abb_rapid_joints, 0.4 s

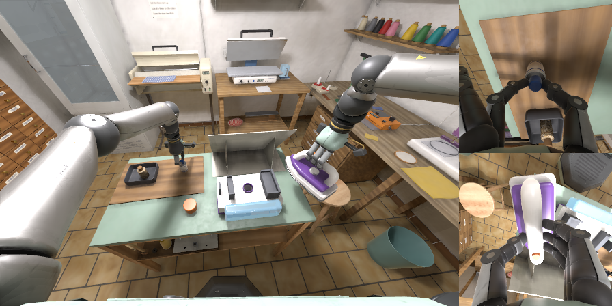R joints 131 50 -131 105 -77 22 18, 516 -340 278, 0 0 -100, -51 86 0, 22, tips 0 -21 145, 23 18 146, 0 18 146, -23 18 146. L joints 91 17 -120 45 -68 21 120, 686 251 86, 0 0 -100, -100 4 0, 20, tips 0 19 145, 23 -102 129, 0 -19 147, -23 -103 129. Torso joints 756. Base. Camera 139 -3 704, 70 -1 -71, -1 -100 0
T_ROB_R: MoveAbsJ [131.0,50.1,-130.7,104.7,-76.5,22.2,17.5], vmax, fine, tool0;
T_ROB_R: g_MoveTo 21.8;
T_ROB_R: Set_thumb [0.0,-21.3,144.7];
T_ROB_R: Set_index [23.0,18.1,146.3];
T_ROB_R: Set_middle [0.0,18.2,146.3];
T_ROB_R: Set_ring [-23.0,18.2,146.3];
T_ROB_L: MoveAbsJ [90.8,17.0,-120.0,45.2,-68.4,21.0,119.7], vmax, fine, tool0;
T_ROB_L: g_MoveTo 19.9;
T_ROB_L: Set_thumb [0.0,19.0,145.5];
T_ROB_L: Set_index [23.0,-102.5,129.3];
T_ROB_L: Set_middle [0.0,-18.6,147.4];
T_ROB_L: Set_ring [-23.0,-102.5,129.1];
Set_torso [755.9];
Set_base [0.0,0.0,0.0];

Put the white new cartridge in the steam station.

T_ROB_R: MoveAbsJ [131.4,50.0,-130.5,104.8,-76.8,22.5,17.5], vmax, fine, tool0;
T_ROB_R: g_MoveTo 6.7;
T_ROB_R: Set_thumb [0.0,9.3,129.8];
T_ROB_R: Set_index [23.0,0.2,139.3];
T_ROB_R: Set_middle [0.0,1.7,140.0];
T_ROB_R: Set_ring [-23.0,1.7,139.9];
T_ROB_L: MoveAbsJ [90.9,17.2,-119.8,45.7,-68.4,20.8,119.8], vmax, fine, tool0;
T_ROB_L: g_MoveTo 2.6;
T_ROB_L: Set_thumb [0.0,10.9,141.8];
T_ROB_L: Set_index [23.0,-96.1,134.5];
T_ROB_L: Set_middle [0.0,-5.7,141.9];
T_ROB_L: Set_ring [-23.0,-96.5,134.2];
Set_base [0.0,0.1,0.0];
